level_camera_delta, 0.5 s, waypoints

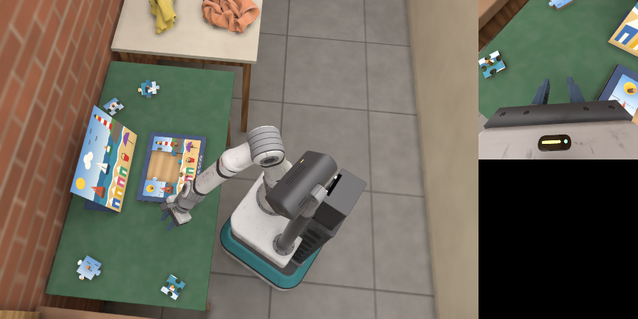R -263 1467 353, -54 78 -33, -53 -1 85, 34. Base. Camera 1560, 1 92 39, 100 -1 0

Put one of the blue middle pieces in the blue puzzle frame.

R534505329493537516500 B500500500
